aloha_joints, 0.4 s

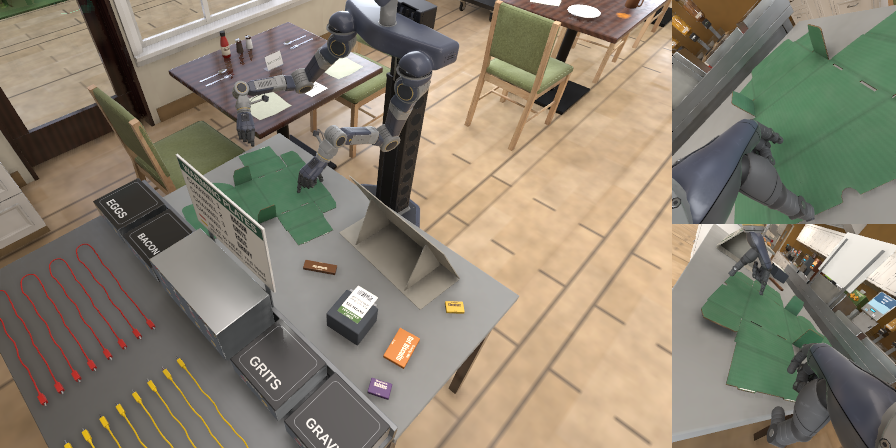R joints 56 44 -53 66 83 -81 -76, 530 -268 815, 10 23 -97, 41 88 25, 32, tips 16 14 108, 16 79 109, 6 43 74, -10 40 66, -22 39 60. L joints -72 19 65 105 -16 -75 -4, 475 95 809, 0 0 -100, -100 8 0, 66, tips 21 10 124, 16 -98 126, 6 -44 74, -10 -40 66, -21 -39 60. Torso joints 551. Base. Camera 1173 1199 2035, -40 -53 -75, -80 60 0
[-1.256, 0.337, 1.135, 1.834, -0.287, -1.317, -0.063, 0.69, 0.021, 0.010, 0.124, 0.016, -0.098, 0.126, 0.006, -0.044, 0.074, -0.010, -0.040, 0.066, -0.021, -0.039, 0.060, 0.975, 0.764, -0.921, 1.148, 1.454, -1.412, -1.330, 0.33, 0.016, 0.014, 0.108, 0.016, 0.079, 0.109, 0.006, 0.043, 0.074, -0.010, 0.040, 0.066, -0.022, 0.039, 0.060, 0.551, 0.000, 0.000, 0.000]

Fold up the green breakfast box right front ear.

[-0.970, 0.555, 1.032, 1.584, -0.351, -1.222, -0.224, 0.71, 0.015, 0.010, 0.124, 0.016, -0.102, 0.125, 0.006, -0.044, 0.074, -0.010, -0.040, 0.066, -0.021, -0.039, 0.060, 1.006, 0.752, -0.926, 1.192, 1.452, -1.445, -1.323, 0.33, 0.015, 0.014, 0.108, 0.015, 0.080, 0.109, 0.006, 0.043, 0.074, -0.010, 0.040, 0.066, -0.021, 0.039, 0.060, 0.551, 0.000, 0.000, 0.000]
